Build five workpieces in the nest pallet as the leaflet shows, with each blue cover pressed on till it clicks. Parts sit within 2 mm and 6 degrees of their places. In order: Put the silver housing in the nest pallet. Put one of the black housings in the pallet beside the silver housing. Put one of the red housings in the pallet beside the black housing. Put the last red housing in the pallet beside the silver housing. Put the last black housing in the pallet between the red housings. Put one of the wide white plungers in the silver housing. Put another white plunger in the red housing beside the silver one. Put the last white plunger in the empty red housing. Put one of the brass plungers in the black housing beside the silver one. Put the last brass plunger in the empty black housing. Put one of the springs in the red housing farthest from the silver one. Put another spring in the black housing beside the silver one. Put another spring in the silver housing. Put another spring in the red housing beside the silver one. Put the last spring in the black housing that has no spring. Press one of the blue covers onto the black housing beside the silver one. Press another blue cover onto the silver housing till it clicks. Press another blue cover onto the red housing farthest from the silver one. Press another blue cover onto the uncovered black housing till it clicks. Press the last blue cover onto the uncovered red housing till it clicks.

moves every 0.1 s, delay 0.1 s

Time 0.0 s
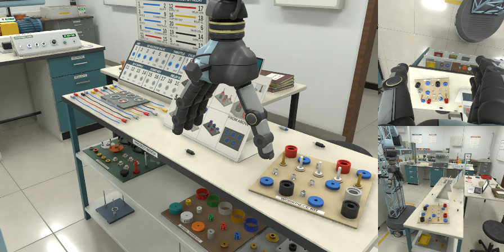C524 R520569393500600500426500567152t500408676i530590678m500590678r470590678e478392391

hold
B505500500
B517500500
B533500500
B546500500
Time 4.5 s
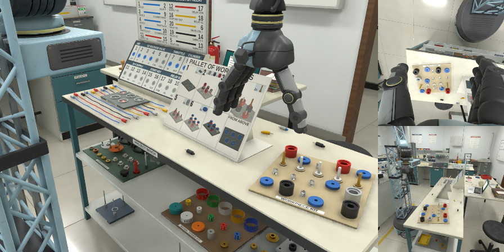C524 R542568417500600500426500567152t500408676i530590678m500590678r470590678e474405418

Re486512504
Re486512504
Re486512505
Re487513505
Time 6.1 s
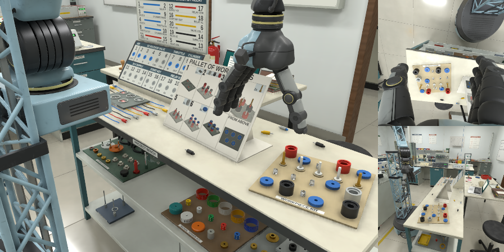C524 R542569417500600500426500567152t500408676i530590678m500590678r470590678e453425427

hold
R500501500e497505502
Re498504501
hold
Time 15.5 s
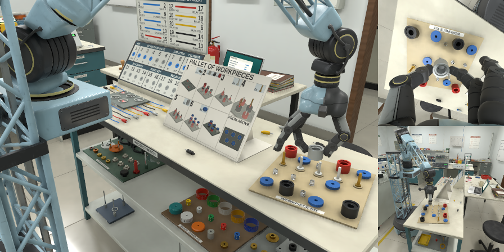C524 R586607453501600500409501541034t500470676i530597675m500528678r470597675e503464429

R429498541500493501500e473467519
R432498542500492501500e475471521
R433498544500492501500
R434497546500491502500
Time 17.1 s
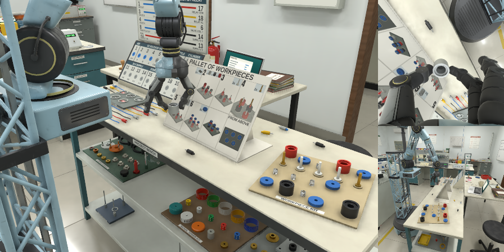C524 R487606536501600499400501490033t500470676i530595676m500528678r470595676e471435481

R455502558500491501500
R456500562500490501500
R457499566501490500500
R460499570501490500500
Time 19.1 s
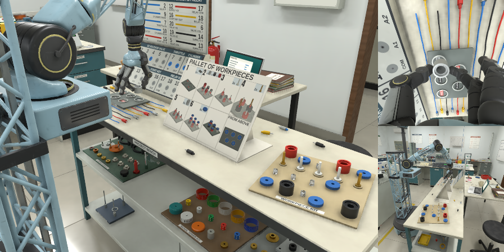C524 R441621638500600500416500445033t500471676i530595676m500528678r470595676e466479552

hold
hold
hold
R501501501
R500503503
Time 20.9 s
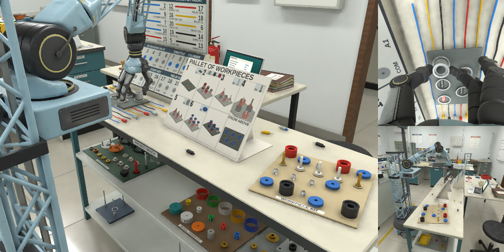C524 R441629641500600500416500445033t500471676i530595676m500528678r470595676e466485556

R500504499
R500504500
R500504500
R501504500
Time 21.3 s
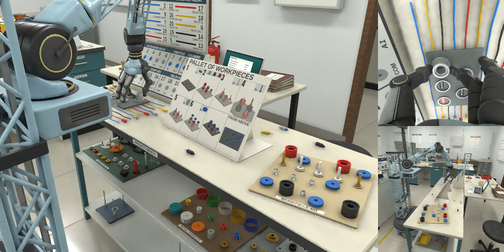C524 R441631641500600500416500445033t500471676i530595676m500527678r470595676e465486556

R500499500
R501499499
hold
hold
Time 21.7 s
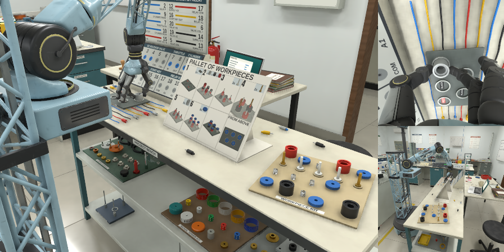C524 R441631641500600500416500445033t500470676i530595676m500527677r470595676e465486557

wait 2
Rt500510497m500485495
Rt500504499m500494498
R501499500t500499500m500500501
Rm500501500
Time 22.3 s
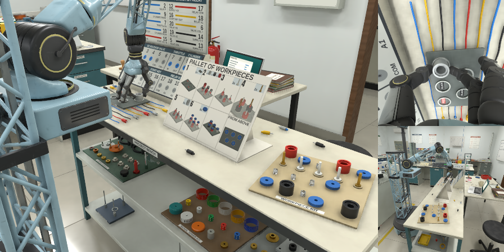C524 R441631641500600500416500445034t500470676i530595676m500528678r470595676e466486556

Rt500499500
R500500500t500499500m500500499
Rt500497500m500501499
Rt500493500i500507497m500505500r500507497
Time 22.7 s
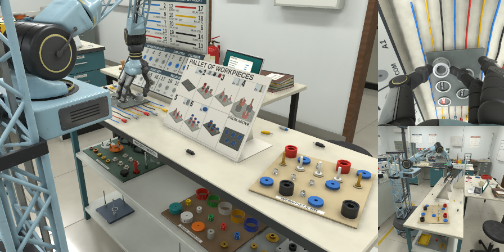C524 R441631641500600500416500445037t500469676i530595676m500530678r470595676e466486556

Rt500491500i500518490m500509500r500518490
Rt500493500i500520488m500507501r500520488
Rt500496500i500518488m500504500r500518488
Rt500499500i500514490r500514490
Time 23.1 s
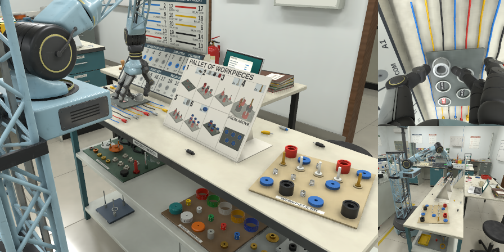C524 R441631641500600500416500445052t500462676i530609669m500537678r470609669e466486556

Ri500510493r500510493
Ri500506495r500506495
hold
Ri500502498r500502498
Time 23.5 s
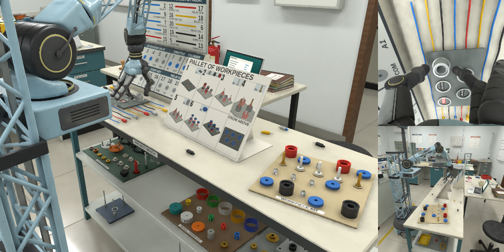C524 R441631641500600500416500445053t500460676i530623659m500538678r470623659e466486556

Ri500504496r500504496
hold
R500497500r500504496
R500493500r500504496
R500487500
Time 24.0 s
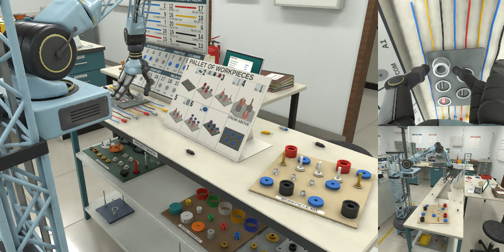C524 R441631641500600500416500445053t500460676i530622660m500538678r470622660e466486556

R500482499r500503497
R500476498
R500471497
R503467490500501500500
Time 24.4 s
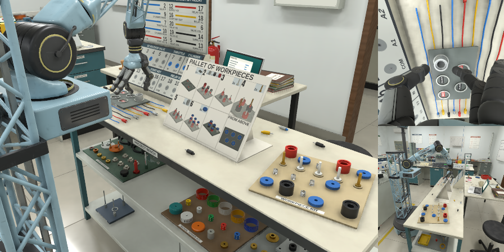C524 R441624640500600500416501445053t500460676i530622660m500538678r470621660e465481554

R507466481500502500500r500503497
R512472466499504500500
R514482453499506501500
R515492440499507501500r500503497
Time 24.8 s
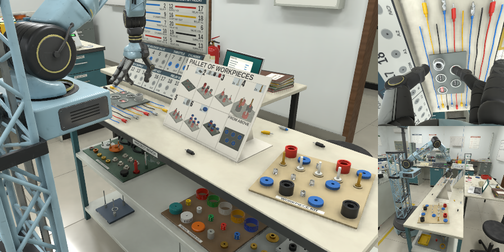C524 R444610630501600501414501449053t500460676i530622660m500538678r470620661e466469544

R515496431500508500500
R518497425499509500500
R522497422499510501500t500499500r500503497
R527496422499510501500
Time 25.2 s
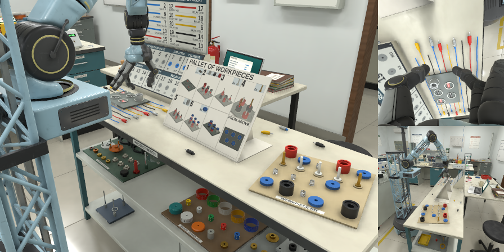C524 R451608601501600501409501460053t500460676i530622660m500538678r470619662e467454527

R530495423499511500500r500503497
R534495425499511500500r500507494
R539497428499512501500
R543498432499512501500
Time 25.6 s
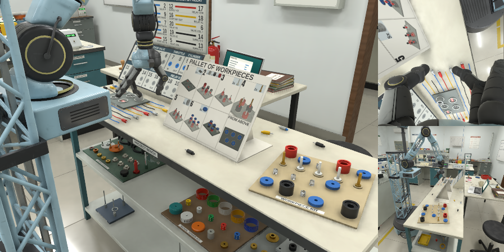C524 R464606569501600501403501475054t500460676i530622660m500538678r470620662e467441507

R545499436499512500500r500503497
R548502437499512500500
R551505437499512500500
R554505436499513500500e507497471
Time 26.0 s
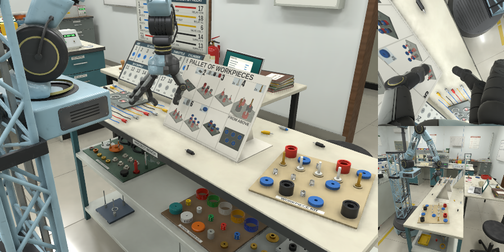C524 R484606542500600501400500492054t500460676i530622660m500538678r470624657e470436488

R555502438499513500500m500501500e498495482
R554500440499513500500e500497483
R554501441499513499500e509502475
R555501441499514499500e515505469
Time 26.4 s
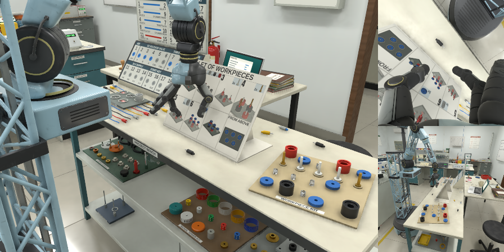C524 R506607516499600501401499511055t500460676i530622660m500538678r470624657e472435477

R556500443499514499500e516507467
R556498443499513499500e516508467
R555498440499512499500e515509467
R556499440499512499500e516511468
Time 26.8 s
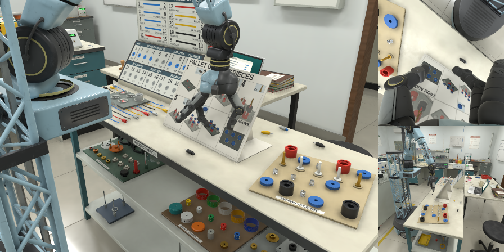C524 R526608495499600501404499528055t500460676i530622660m500538678r470624657e479438462

R556502443500512500500e519516470
R557503446500512500500e521519473
R558504447499512499500e523521474
R558503448499511499500e523522475
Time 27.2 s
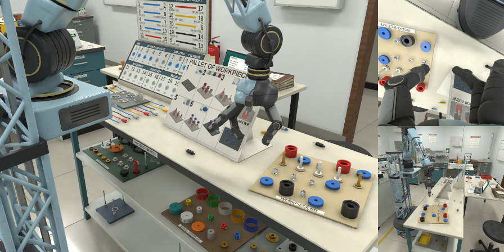C524 R553608468499600501411498546055t500460676i530622660m500538678r470624657e487444448

R558500449499510499500
R558499450500510499500
R556500450500509499500
R554502452499508499500
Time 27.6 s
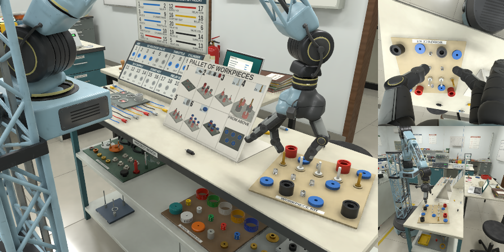C524 R577608446499600501419499559055t500460676i530622660m500538678r470624657e497454437

R552504458499507499500
R546508465499506499500
R539512469499504499500
R529518477500502498500
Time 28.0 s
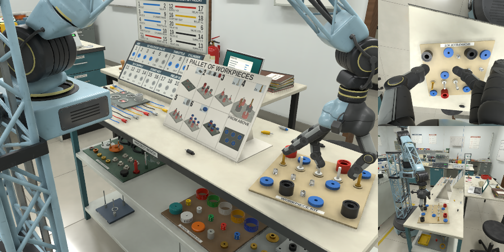C524 R596610430499600501425498566055t500460676i530622660m500538678r470624657e506468429

R519525485
R510527492
R504525497499500499500
R500518501
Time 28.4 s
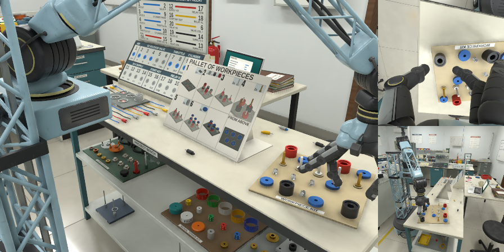C524 R605621422499600501426499567055t500460676i530622660m500538678r470624657e513480425

R499510501
R499505500
hold
hold
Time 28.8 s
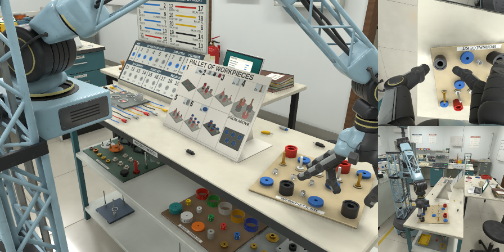C524 R605625422500600500426500567055t500460676i530622660m500538678r470624657e515483425

hold
R500501500
R501504499
R501508498
R501511497
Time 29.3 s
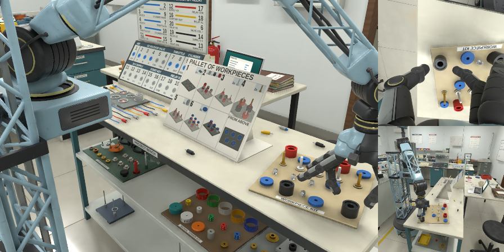C524 R605626422500600500426500567055t500460676i530622660m500538678r470624657e515483425

R500513498
R500513499
R499511500
R499506500
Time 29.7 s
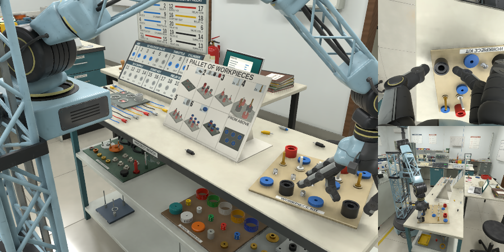C524 R605631422500600500426500567055t500460676i530622660m500538678r470624657e517487424

R500502500
hold
R500500501
Rt500502500i500503497m500499500
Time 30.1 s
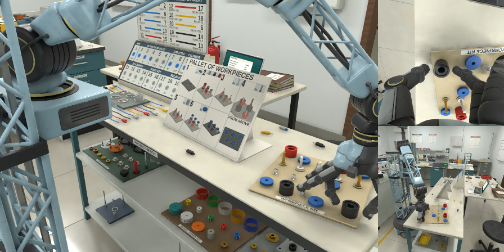C524 R605633422500600500426500567055t500460676i530622660m500538678r470624657e517488424

Rt500505500m500495500
Rt500509500m500492500
Rt500511500m500489500
Rt500502500i500503497m500498500
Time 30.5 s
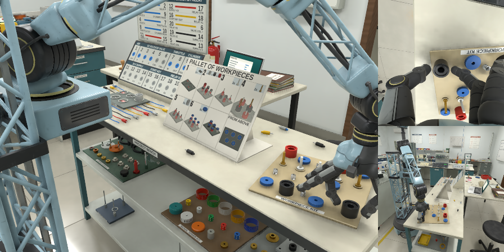C524 R605633422500600500426500567045t500465676i530621660m500533678r470624657e517488424

Rt500506498i500501499m500492498r500496503
Rt500502500i500504497m500498500r500500501
Rt500507498i500502498m500491498r500497503
Rt500510497i500498501m500485496r500494505
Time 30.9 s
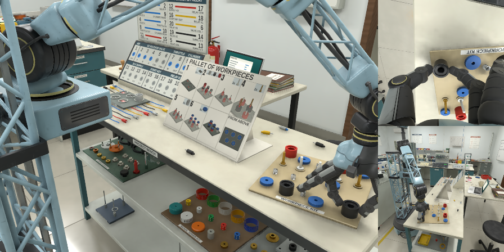C524 R605633422500600500426500567036t500469675i530620661m500529677r470622659e517488424

Rt500512497i500492506m500483495
Rm500483495r500492506
Ri500492506r500492506
Ri500492505r500492505
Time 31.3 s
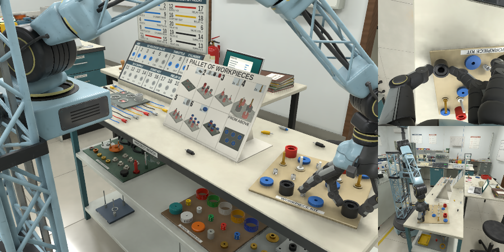C524 R605633422500600500426500567034t500471675i530615664m500528677r470615664e517488424

Ri500492505r500492505
Ri500492505r500492505
R500499500i500492505r500492505
R500497500i500492505r500492505
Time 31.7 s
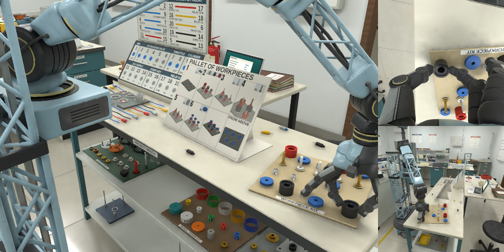C524 R605633422500600500426500567034t500471675i530606670m500528677r470606671e517488424

R500493500i500491504r500492504
R499487500
R498480500
R498472501i500498501r500497501
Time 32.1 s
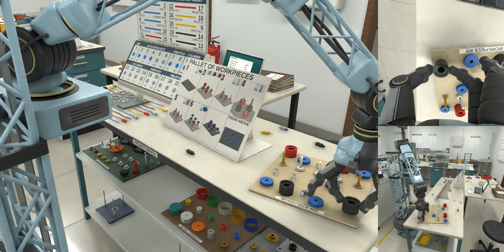C524 R605629422500600500426500567034t500471675i530596675m500528677r470597675e517486424

R496466502
R489463509500499500500
R480463518500498501500
R469472530500495501500
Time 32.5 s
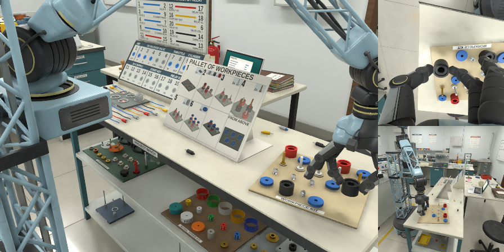C524 R602615424501600500425500566034t500471675i530595676m500528677r470595676e511476425

R459484539500493501500
R450493547500492501500
R444494553500491501500
R440496558500490501500e475467528
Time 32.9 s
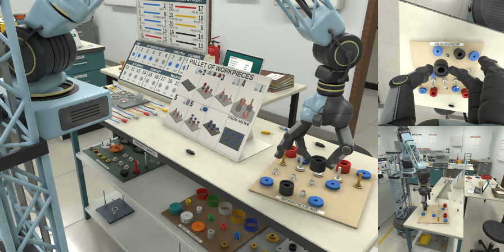C524 R584609441500600500419500559034t500471675i530595676m500528677r470595676e502461432

R440498559501489501500e476470530
R439498559501489501500e476473529
R437497558500488501500
R434497557500488501500
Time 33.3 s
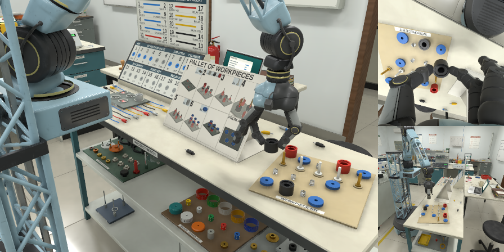C524 R559607465501600500411501545034t500471675i530595676m500528677r470595676e491448445

R434497556501487501500
R435498557501487501500
R437498559500486501500
R440498561500486501500
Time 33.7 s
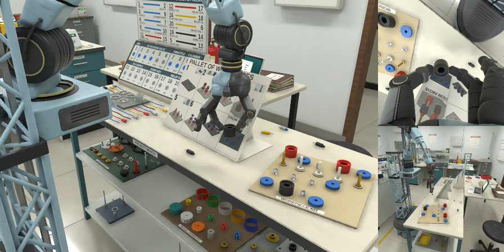C524 R531606489501600500404501528034t500471675i530595676m500528677r470595676e480439457

R443497561500486501500
R446498559501486501500
R449500559501486501500
R450501557500487501500
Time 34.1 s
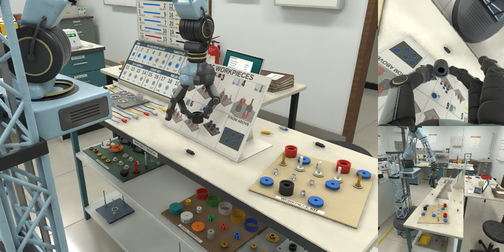C524 R508606514501600500400501508034t500471675i530595676m500528677r470595676e472434472

R450501555500488501500
R450500554501488501500
R451499555501488501500
R451499557501488501500
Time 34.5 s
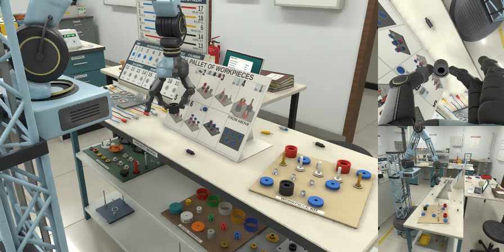C524 R489606535501600500400501492034t500471675i530595676m500528677r470595676e466434487

R452499562500488501500
R454500566500487501500
R457501570501487500500
R458502573501487500500
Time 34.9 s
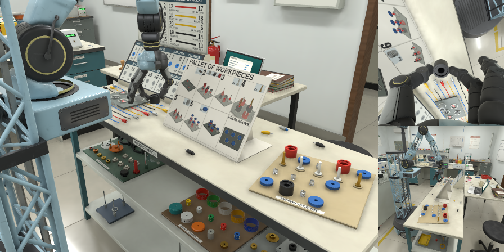C524 R467606564500600499404500472034t500471675i530595676m500528677r470595676e462437502

R459502575501488500500
R462503577501488501500
R464504580501488501500
R467505582501489500500
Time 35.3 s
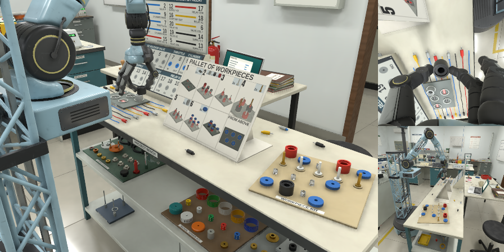C524 R450607596500600500411500455033t500471675i530595676m500528677r470595676e460446521

R469505580501490500500
R471504575501490500500
R475503567501491500500
R478503561502492500500
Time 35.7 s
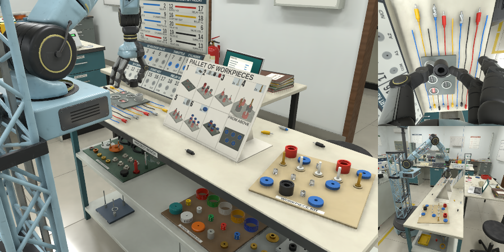C524 R439608625499600499417499444033t500471675i530595676m500528677r470595676e458461542

R481508554502494499500
R484516547501496499500
R489524535
R494529523
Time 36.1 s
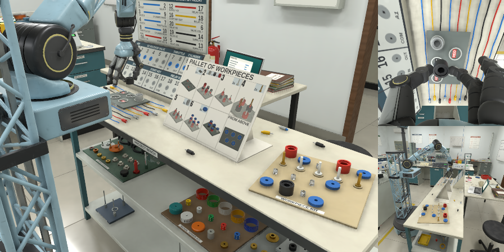C524 R429613650500600499423499436033t500471675i530595676m500528677r470595676e453477557

R498528511502500500500
R500524503
R502517499
R502510498
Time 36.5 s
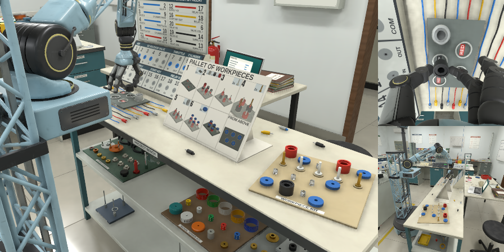C524 R428625654500600499423500436033t500471675i530595676m500528677r470595676e452487564

R501505499
hold
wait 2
R500500499
R500501499
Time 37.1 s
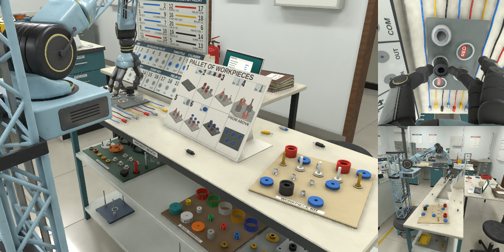C524 R429626654500600500423500436033t500471675i530595676m500528677r470595676e452488564

R501502500
R501503500
R501505500
R500506500
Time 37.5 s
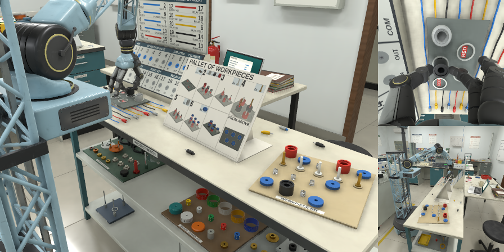C524 R429627654500600500423500436033t500471675i530595676m500528677r470595676e452489564

R500506500
R500505500
R501504500
R501504500
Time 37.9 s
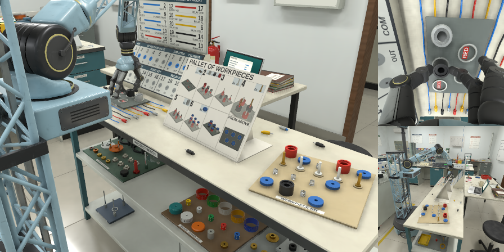C524 R429630654500600500423500436033t500471675i530595676m500528677r470595676e452490565

R501505500
R500499500
R501498499
hold
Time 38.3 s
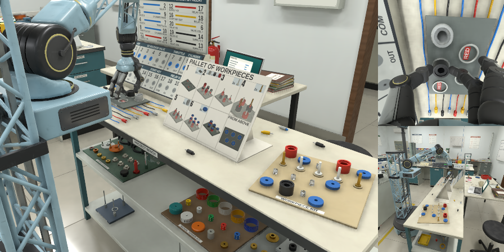C524 R429631655500600500423500436033t500471675i530595676m500528677r470595676e452491566

hold
hold
hold
hold
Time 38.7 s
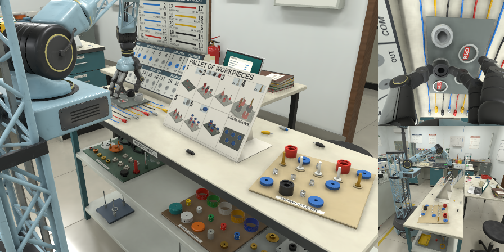C524 R429631654500600500423500436033t500471675i530595676m500528677r470595676e452491565

R500500500
R499500501
R500501501
hold
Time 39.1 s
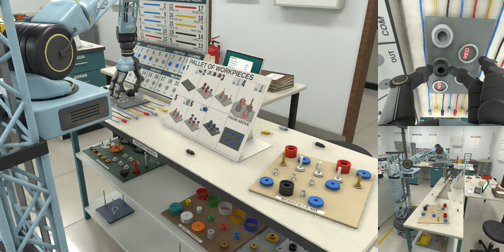C524 R429631655500600500423500436033t500471675i530595676m500528677r470595676e452491565

R500501500
R500501500
R500502500
R500502500
